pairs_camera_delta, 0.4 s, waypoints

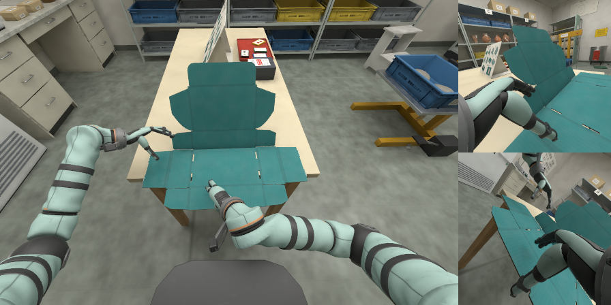R -42 151 542, -13 42 90, -48 -82 31, 81, tips 13 -11 103, 18 89 104, 3 90 105. L -223 -22 595, 68 55 49, -42 83 -36, 80, tips 13 7 104, 18 -86 105, 3 -85 105. Base. Head 0 45. Camera 1334, 0 -59 -81

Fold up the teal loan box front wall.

R: position x=+6 y=+59 z=-23 rotation rx=+11.2 ry=-11.4 rz=-4.0 thumb thumb_x=+0 thumb_y=+1 thumb_z=+0 index index_x=+0 index_y=+0 index_z=+0 middle middle_x=+0 middle_y=-1 middle_z=+0 | L: position x=+63 y=+6 z=+4 rotation rx=+11.8 ry=+0.9 rz=+25.6 grip=-1 thumb thumb_x=+0 thumb_y=+2 thumb_z=+0 index index_x=+0 index_y=-1 index_z=+0 middle middle_x=+0 middle_y=-2 middle_z=+0 | base forward=+0 left=+0 turn_left=+0.0
